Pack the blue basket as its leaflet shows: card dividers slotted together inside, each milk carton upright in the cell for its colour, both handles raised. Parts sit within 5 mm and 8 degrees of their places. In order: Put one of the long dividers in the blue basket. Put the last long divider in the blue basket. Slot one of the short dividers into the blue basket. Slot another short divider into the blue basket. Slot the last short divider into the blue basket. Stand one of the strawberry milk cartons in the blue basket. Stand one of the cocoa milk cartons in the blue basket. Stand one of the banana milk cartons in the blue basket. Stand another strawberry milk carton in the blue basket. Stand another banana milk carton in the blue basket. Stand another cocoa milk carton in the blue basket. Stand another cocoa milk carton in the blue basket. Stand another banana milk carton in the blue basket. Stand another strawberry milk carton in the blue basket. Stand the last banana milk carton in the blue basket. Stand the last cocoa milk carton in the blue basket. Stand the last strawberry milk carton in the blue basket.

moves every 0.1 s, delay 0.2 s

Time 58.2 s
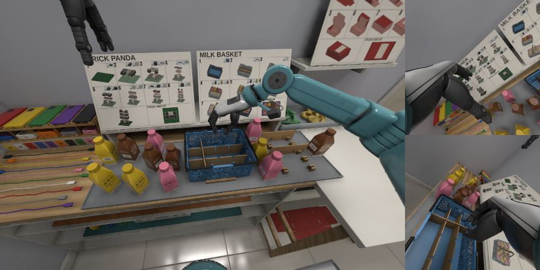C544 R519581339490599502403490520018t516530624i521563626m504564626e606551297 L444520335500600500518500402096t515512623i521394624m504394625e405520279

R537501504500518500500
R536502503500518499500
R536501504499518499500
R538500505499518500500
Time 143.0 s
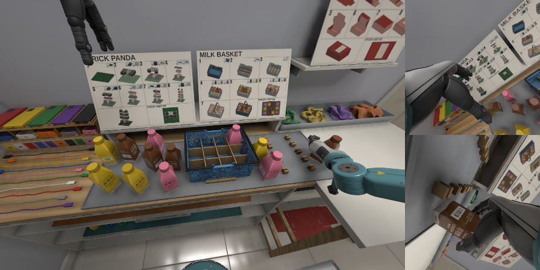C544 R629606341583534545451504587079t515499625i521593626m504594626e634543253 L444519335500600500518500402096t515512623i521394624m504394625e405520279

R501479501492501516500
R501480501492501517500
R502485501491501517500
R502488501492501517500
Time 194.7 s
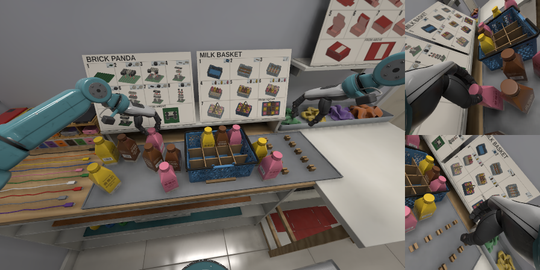C544 R591574347500600500450500586043t515518625i521576625m504576625e632541262 L450591351500600500419500441022t516472624i520433625m503436625e396554276

L501469499
L500470497t501473490i500520493
L500470498
L500470500
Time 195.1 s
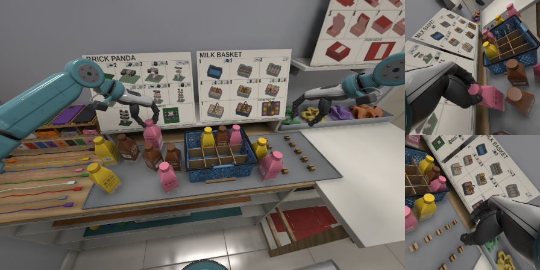C544 R591574347500600500450500586043t515518625i521576625m504576625e632541263 L450580351500600500419501441022t516472624i520433625m503436625e397549277

L500473501
L500478500e503485502
L499483500
L499488501
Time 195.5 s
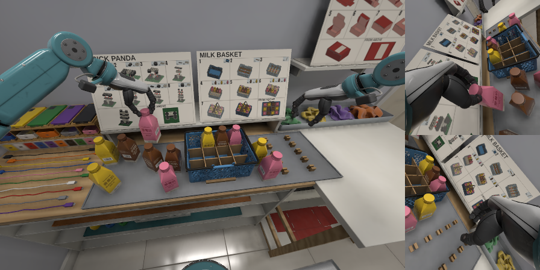C544 R591574348500600500450500586043t515518625i521576625m504576625e632541263 L450568350500600500419501441022t515472624i522434625m503436625e398544278

L503494501
L507497501500499500500
L512498500500498500500
L517498499500498500500
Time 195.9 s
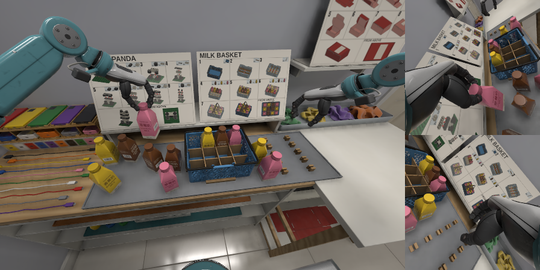C544 R591575348500600500450500586043t515518625i521576625m504576625e632541263 L450563351500600500419501441022t515472624i522434625m503436625e399540279

L522499499500498500500
L524499500500497500500
L524499501500497500500
L523498501500497500500
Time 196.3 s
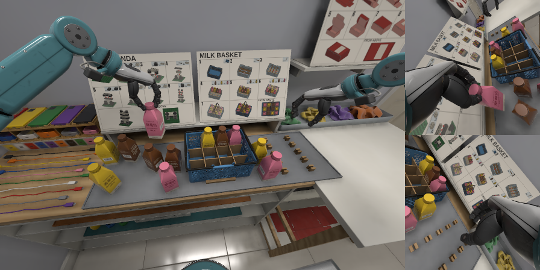C544 R591575348500600500450500586043t515518625i521576625m504576625e632541263 L457563351500600500421500439022t515472624i522434625m503436625e401540281

L523498500
L522498500501498500500
L522499500501497500500
L523499500500497500500e511495506
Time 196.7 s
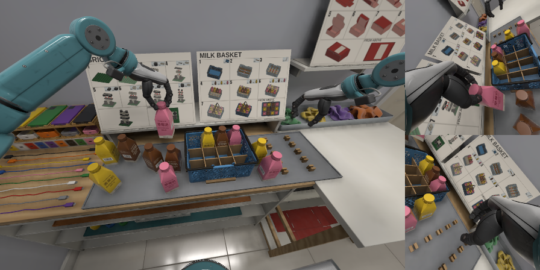C544 R591575348500600500450500586043t515518625i521576625m504576625e632541263 L467563351500600500424500436022t514472624i522434625m503436625e406539284

L524499501500497499500t504473490m501511495e513494506
L524498501500497499500
L524498500500497500500
L523500500
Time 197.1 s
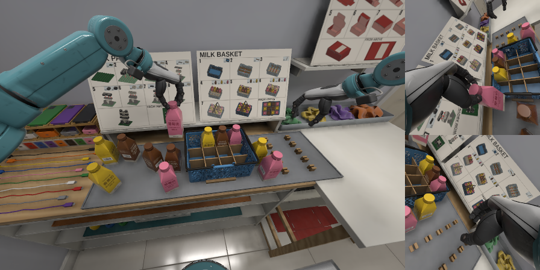C544 R591574347500600500450500586043t515518625i521576625m504576625e632541262 L477562351500600500426500432022t515472624i522434625m503436625e411537286

L522500501501498500500
L521501500501497500500
L517502498
L512504498500499500500
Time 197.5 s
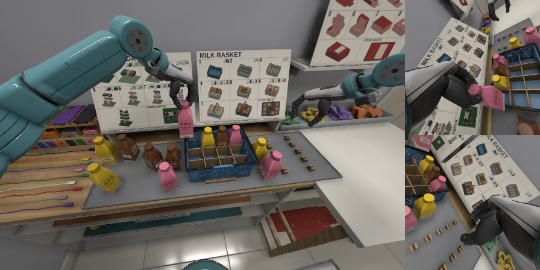C544 R591575348500600500450500586043t515518625i521576625m504576625e632541263 L485563352500600500428500430022t516472624i522434625m503436625e418536289

L506506499
L503506500
hold
L500501500
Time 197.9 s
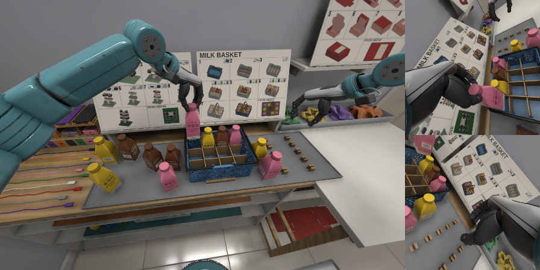C544 R591575348500600500450500586043t515518625i521576625m504576625e632541263 L492565351500600501430501428022t516472624i522434625m503436625e421537290

hold
hold
L500501499501499499500
L500502499
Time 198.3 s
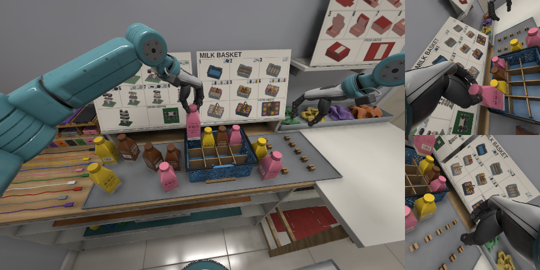C544 R591575348500600500450500586043t515518625i521576625m504576625e632541263 L492566351500600501430501428022t516472624i522434625m503436625e421538290

L500505500
L501507501502499500500
L501509501
L500510500
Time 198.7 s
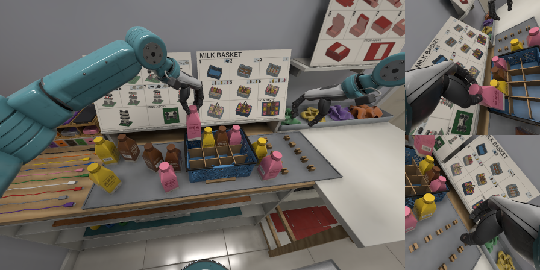C544 R591575348500600500450500586043t515518625i521576625m504576625e632541263 L492567351501600502431502428022t516472624i522434625m503436625e421539289

L499510499500500499500
L500510499
L500509500
L501510500e498502500
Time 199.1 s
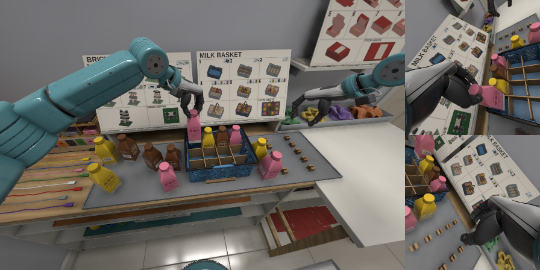C544 R591575348500600500450500586043t515518625i521576625m504576625e632541263 L492572351501600503432503427022t516472624i522434625m503436625e419541289

L500509500
L500507500
L500505500t502473490i498521492
L500504499
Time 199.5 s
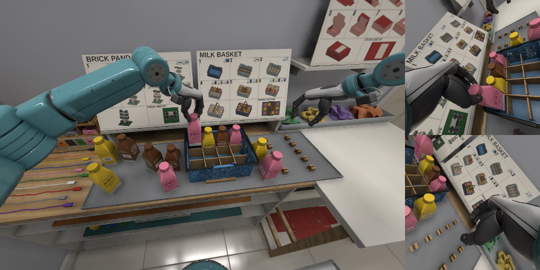C544 R591574347500600500450500586043t515518625i521576625m504576625e632541262 L492575351502600503432504427022t516472624i522434625m503436625e419543289

hold
hold
hold
L500500500501500501500
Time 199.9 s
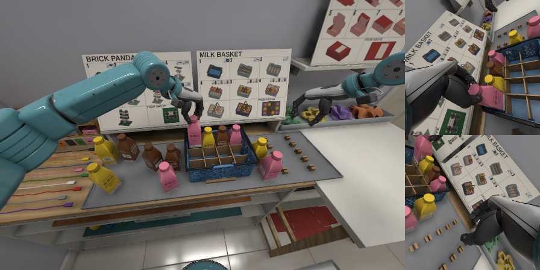C544 R591574347500600500450500586043t515518625i521576625m504576625e632541262 L492577351502600503432503427022t516472624i521434625m503436625e418544289

L500502501
L499503501
L499504501500501500500
L500505500
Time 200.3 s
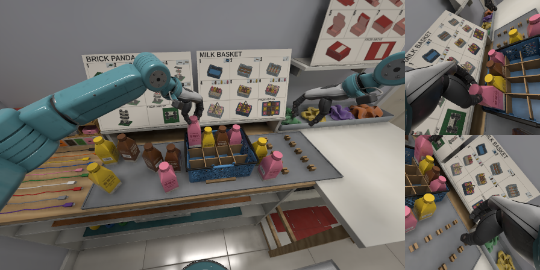C544 R591574347500600500450500586043t515518625i521576625m504576625e632541262 L492578351501600504432504427022t516472624i521434625m503436625e418544289

L500505500
L500504499
L500504500
L500502500
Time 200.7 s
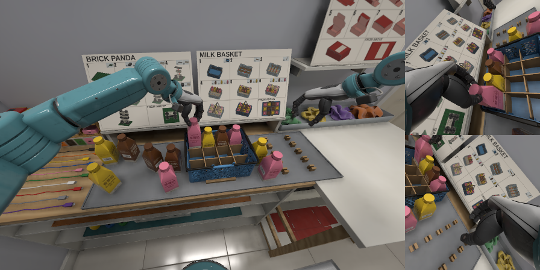C544 R591574347500600500450500586043t515518625i521576625m504576625e632541262 L492580351501600504431504428022t516472624i521434625m503436625e418545289

Lt501473490m502510496
hold
hold
L500501500
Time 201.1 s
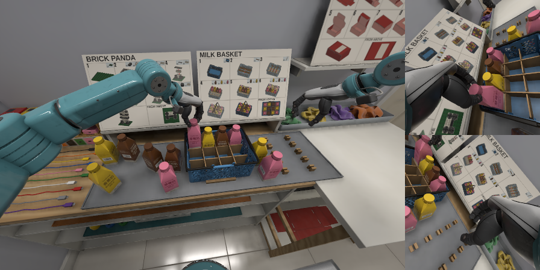C544 R591574347500600500450500586043t515518625i521576625m504576625e632541262 L492581351501600504431503428022t515472624i521434625m504436625e418546289

L500504500
L500507499
L500508499
L500510499
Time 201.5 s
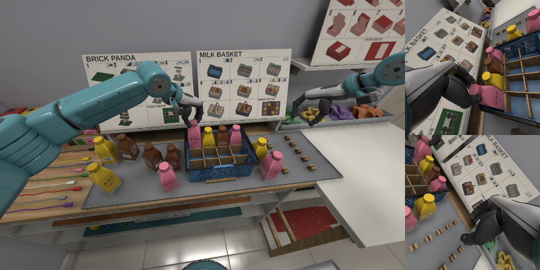C544 R591574347500600500450500586043t515518625i521576625m504576625e632541262 L492583351501600504431504428022t515472624i521434625m504436625e418546289

L500512499
L499513500
L499512501
L499511500
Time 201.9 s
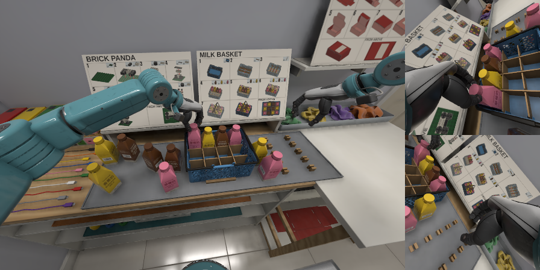C544 R591574347500600500450500586043t515518625i521576625m504576625e632541262 L492588351501600504431504428022t515472624i521434625m504436625e418549288

L500510500
L500507500
L500504500
L500502499
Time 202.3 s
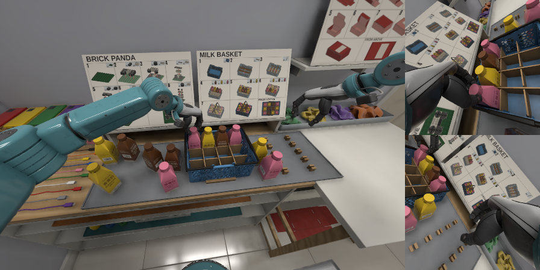C544 R591574347500600500450500586043t515518625i521576625m504576625e632541262 L492592351501600504431504428022t515472624i521434625m504436625e418552288

hold
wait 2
L500500500t501486496i500511497m500505498
Lt501500500i500501500m500501500
Lt500501500i500499500m500499500
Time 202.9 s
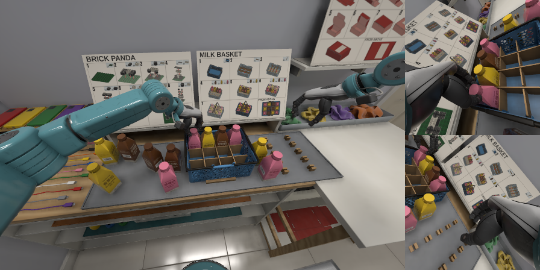C544 R591574347500600500450500586043t515518625i521576625m504576625e632541262 L492593351501600504431504428022t515472624i521434625m504436625e417553288

Lt500501500i499498500m500498500
Lt500501500i500498500m500497500
Lt500502500i500498500m500497500
Lt500507500i500492500m500491500
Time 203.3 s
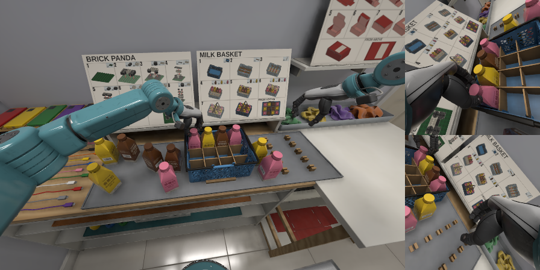C544 R591574347500600500450500586043t515518625i521576625m504576625e632541263 L492593351501600504431504428027t515475624i521431626m504434626e418553288

Lt500508500i500491500m500491500
Lt500506500i500495500
hold
hold
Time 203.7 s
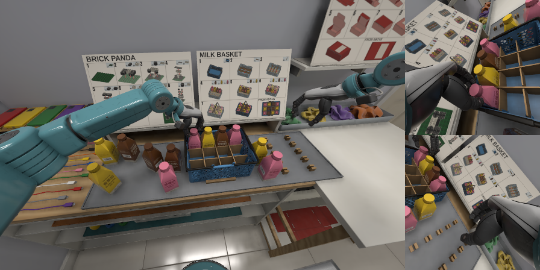C544 R591574347500600500450500586043t515518625i521576625m504576625e632541263 L492593351501600504431504428042t515481624i521423626m504425626e418553288

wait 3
R493501498500497500500t500498500i501502500m500501500 L500492500
R483503494500494500500 L500483499
R472504490500491500500 L500474498
R463505488500488500500m500501500 L497470495e496481500
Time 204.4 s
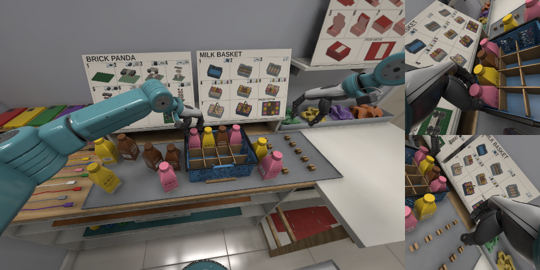C544 R590574347500600500448500586044t515517625i521576625m504576625e632541263 L492592351501600504431503428044t515483624i521424626m504424626e418552288

R456506487500486500500 L488475487499502500500
R453508486500485500500 L478484477499505500500
R453510486499484500500 L471493471498506500500
R457513487499484500500 L469498469498507501500
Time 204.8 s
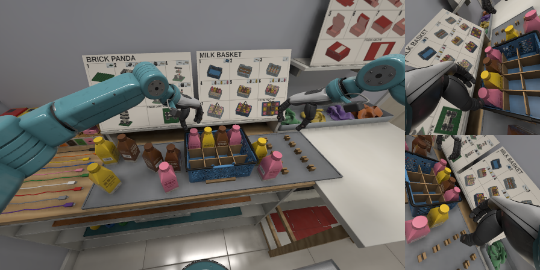C544 R575577343500600501435500576047t515516625i521578625m504578625e630542266 L490582349501600504430503428044t515483624i521424626m504424626e415546287

R471519491500490500500 L471503469497507501500
R486524496 L474508471497507500500
R495523500 L484516481
R499519502 L493523491
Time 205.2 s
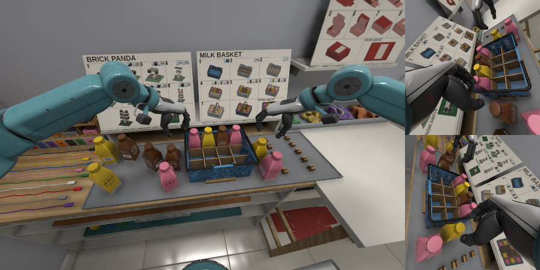C544 R559583337501600500421500561047t515516625i522578625m504578625e627545273 L477580336500600502424501435044t515483624i521424626m504424626e400547280

R500514503 L499523497
R500509502 L500518499
R500507501 L499511500e499502499
R500507500 L499508500
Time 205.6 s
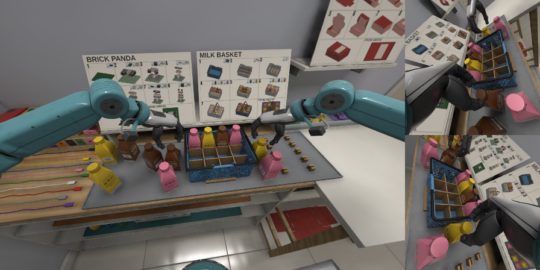C544 R557591338500600500421500561047t515516625i522578625m504578625e627547273 L473588330501600500421501438044t515483624i521424626m504424626e395552275

R500506500e501497499 L499507500
R500505500 L499509500
L499507500
L500505500
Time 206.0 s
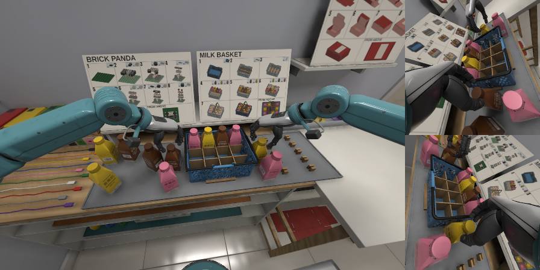C544 R557594338500600500421500561047t515516625i522578625m504578625e627547273 L473592330501600500422501438044t515483624i521424626m504424626e395554275

hold
L500501500
hold
hold
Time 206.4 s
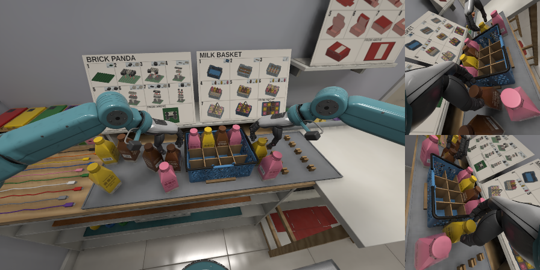C544 R557594338500600500421500561047t515516625i522578625m504578625e627547273 L473595330501600500422501438044t515483624i521424626m504424626e394555275

R501501499t500506500i500495500m500495500
R501501498
Rt500506500i500495500m500495500
Rt500505500i500495500m500495500
Rt500505500i500495500m500495500
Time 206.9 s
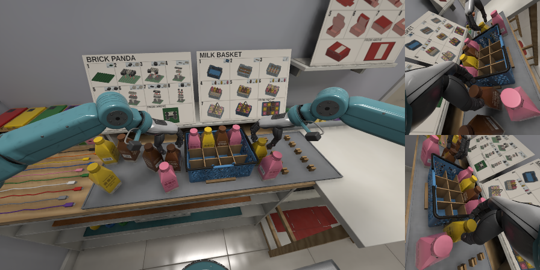C544 R557595338500600500421500561038t515520625i521573625m504574625e627547273 L473595330501600500422501438044t515483624i521424626m504424626e394555275

Rt500505500i500495500m500495500
Rt500506500i500495500m500495500
Rt500506500i500495500m500499500
R500499500t500502499i500499499m500499499
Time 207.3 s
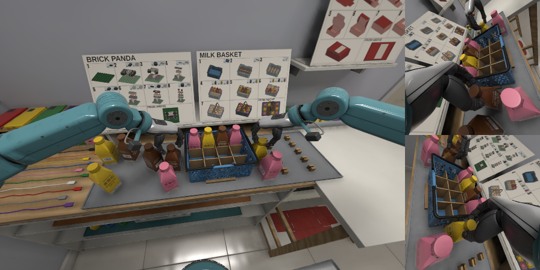C544 R557595338500600500421500561027t515526625i522568626m504568626e627547272 L473595330501600500422501438044t515483624i521424626m504424626e394555275

R501495500t501512496i499493498m500495498
R502490501t502522492i499486495m500491497
R502482502t502522493i499486496
R502477502t502524492i499484495m501490497
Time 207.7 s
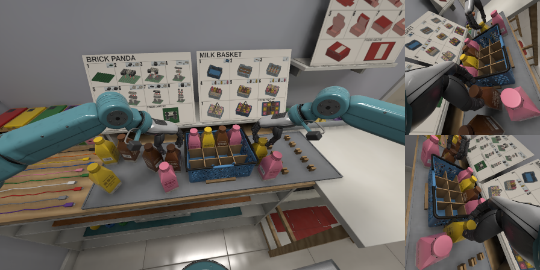C544 R557594338500600500421500561023t515528624i521566625m504568625e627547272 L473595330501600500422501438044t515483624i521424626m504424626e394555274

R501472501t502526490i499483494m501489496
R500470500t503528489i499482494
R499468499i499483494
R500469498
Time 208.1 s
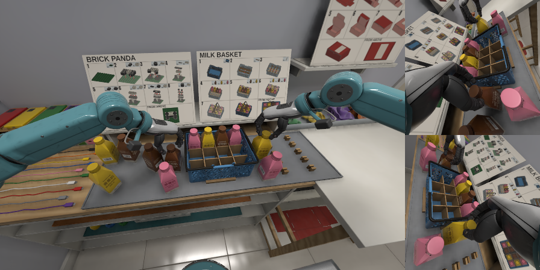C544 R558584338500600500421500561022t515529624i522565625m504567625e627545273 L473595330501600500422501438044t515483624i521424626m504424626e394555274

R501471499
R501472500
R500475500
R499479500
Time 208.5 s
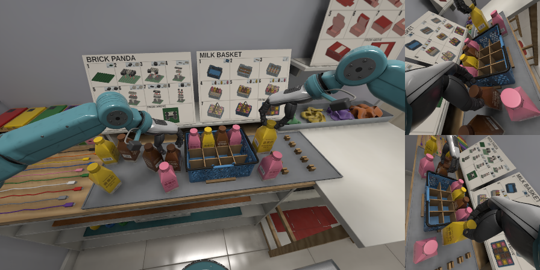C544 R558571338500600500421500561021t515530624i522565625m504567625e626543274 L473595330501600500422501438044t515483624i521424626m504424626e394555275

R500484500
R500489500
R496493501
R492497502500499500500t502527490
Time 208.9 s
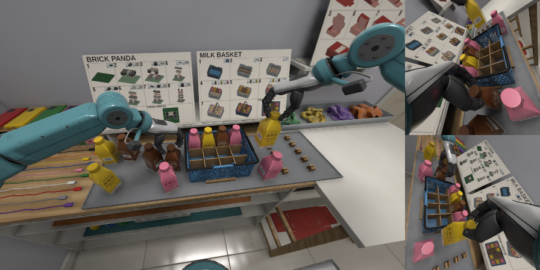C544 R558563338500600500421500561021t516530624i522565625m504567625e625541277 L473595330501600500422501438044t515483624i521424626m504424626e394555274

R487499502
R484500502
R481500502500499500500
R479500502e491497513
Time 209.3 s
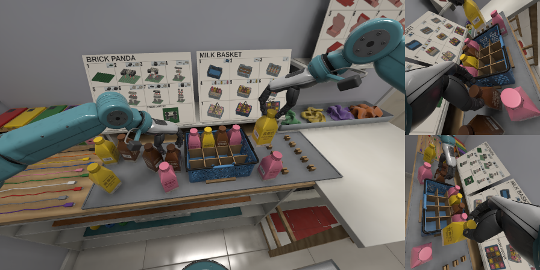C544 R554562338500600500421500561021t515530624i522565625m504567625e623541279 L473595330501600500422501438044t515483624i521424626m504424626e394555274

R478500503500499500500
R479499503
R480498502501499500500
R482498501501498500500
